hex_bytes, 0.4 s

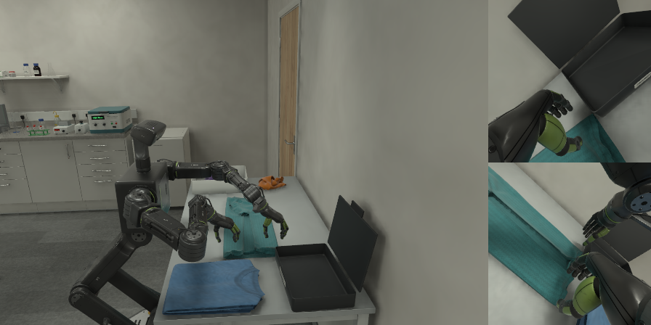R -93 769 1325, 7 100 1, 98 -7 17, 52, tips 15 13 124, 21 80 125, 4 81 125, -12 81 122, -28 83 109. L 122 763 1335, -3 100 0, -100 -3 3, 53, tips 15 -13 124, 21 -81 126, 4 -81 125, -13 -81 122, -28 -83 109. Base. Camera 852, -1 30 95, 100 2 0

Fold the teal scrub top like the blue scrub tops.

8167DDA017EB80380B74B8008008008008008008008008008008008008008008008487E2A307D680578473D800800800800800800800800800800800800800800800800800800
